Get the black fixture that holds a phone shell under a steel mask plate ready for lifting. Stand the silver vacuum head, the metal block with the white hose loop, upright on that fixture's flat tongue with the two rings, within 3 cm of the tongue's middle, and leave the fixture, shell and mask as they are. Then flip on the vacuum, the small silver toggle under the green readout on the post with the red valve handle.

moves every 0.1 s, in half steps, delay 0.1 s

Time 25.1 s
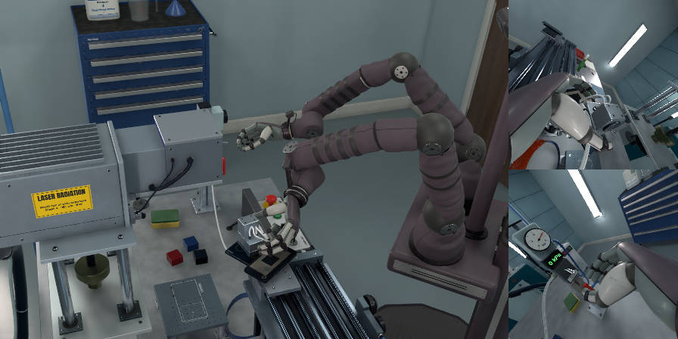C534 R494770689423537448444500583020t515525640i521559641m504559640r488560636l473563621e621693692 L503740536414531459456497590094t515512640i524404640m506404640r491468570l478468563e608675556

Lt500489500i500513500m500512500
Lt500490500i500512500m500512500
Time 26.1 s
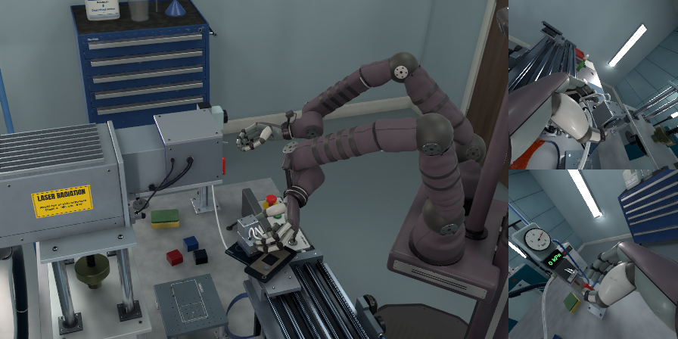C534 R494770689423537448444500583020t515525640i521559641m504559640r488560636l473563621e621693692 L502741536414531459456497590054t514492640i524425640m506421640r491468565l478468559e607675556

L504496501t504458489i498522494m500524493r500499497l500499497
L504490501t504457488r500499497l500499497
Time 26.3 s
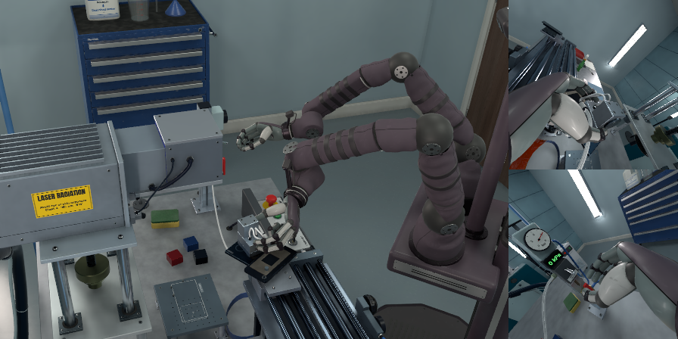C534 R494770689423537448444500583020t515525640i521559641m504559640r488560636l473563621e621693692 L502741536414531459456497590054t514492640i524425640m506421640r491467563l478467557e607675556

L501482503
L497480508t504456488i497523494m499525492r500499497l499499497
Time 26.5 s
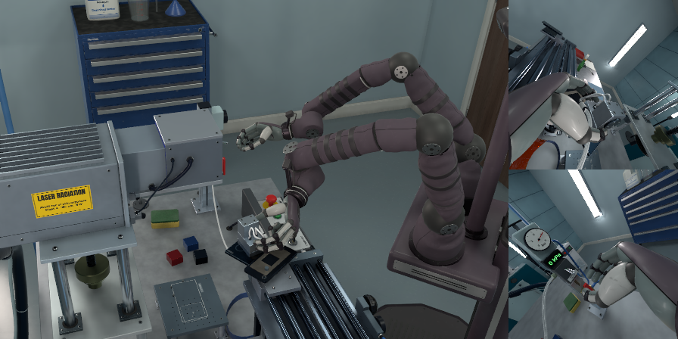C534 R494770689423537448444500583020t515525640i521559641m504559640r488560636l473563621e621693692 L502741536414531459456497590054t514492640i524425640m507421640r491466561l478467555e607675556

L494482513
L493492514r500499498l499499498
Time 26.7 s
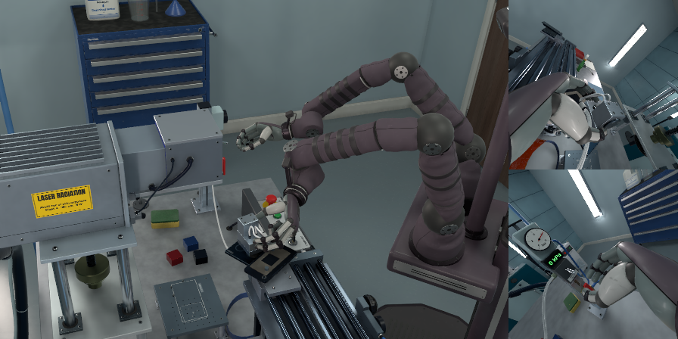C534 R494770689423537448444500583020t515525640i521559641m504559640r488560636l473563621e621693692 L502739536414531459456496590054t513491640i524425640m507421640r491465559l477466553e608675556

R504498501 L494500513
L497506508t505458489m499525493r499498499l500499499
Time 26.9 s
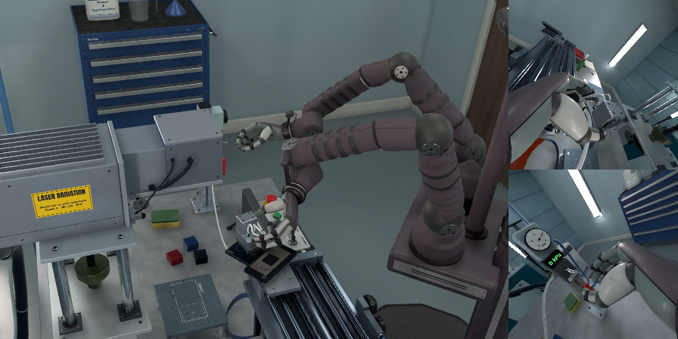C534 R494770689423537448444500583020t515525640i521559641m504559640r488560636l473563621e621693692 L501739538414531459456496590054t513491640i524425640m507421640r491465558l477466552e607675557

L501510504t505459490i498522494m499524493
Lt505460490l500499500
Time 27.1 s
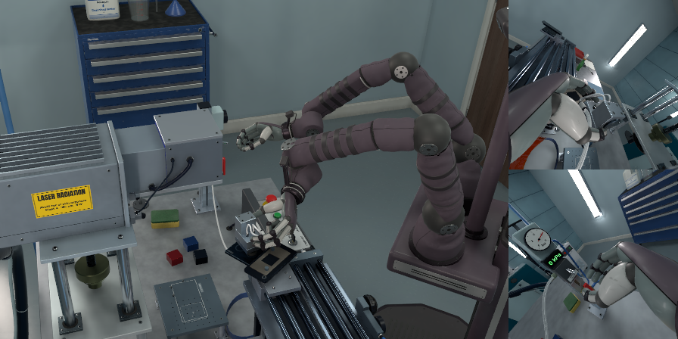C534 R494770689423537448444500583020t515525640i521559641m504559640r488560636l473563621e621693692 L501740538414531459456496590054t513491640i524425640m507421640r491464558l477465552e606676557

hold
Lt504461491i497521495
